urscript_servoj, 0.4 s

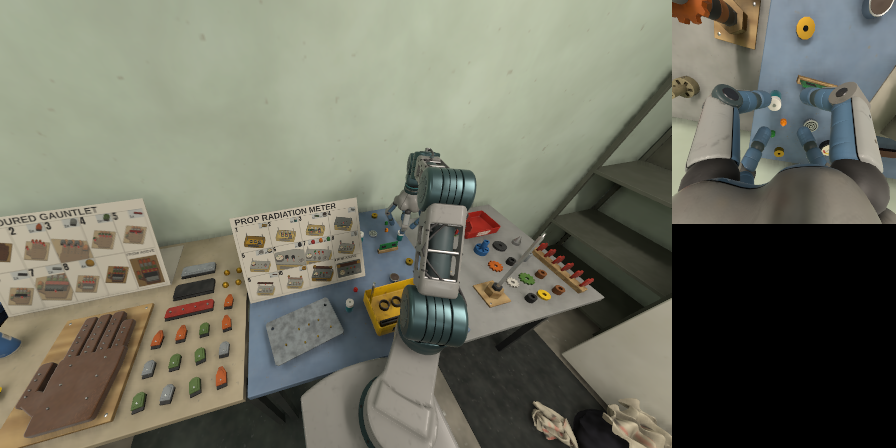R joints 42 -18 35 79 -1 67 -83, 599 -291 112, -1 1 -100, 50 86 0, 58, tips 0 -36 158, 41 0 158, 0 41 158, -41 0 158. Torso joints 593. Base. Camera 21 142 726, 71 -19 -68, -25 -97 0
servoj([0.7280, -0.3136, 0.6077, 1.3735, -0.0092, 1.1742, -1.4489])
rq_move(163)
set_thumb([0.000, -0.036, 0.158])
set_index([0.041, 0.000, 0.158])
set_middle([0.000, 0.041, 0.158])
set_ring([-0.041, 0.000, 0.158])
set_torso([0.593])
set_base([0.000, 0.000, 0.0000])

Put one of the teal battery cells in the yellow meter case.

servoj([0.7143, -0.2906, 0.7023, 1.2849, 0.0057, 1.1499, -1.4723])
rq_move(203)
set_thumb([0.000, -0.026, 0.156])
set_index([0.027, 0.000, 0.156])
set_middle([0.000, 0.027, 0.156])
set_ring([-0.027, 0.000, 0.156])
set_base([0.000, 0.000, 0.0003])
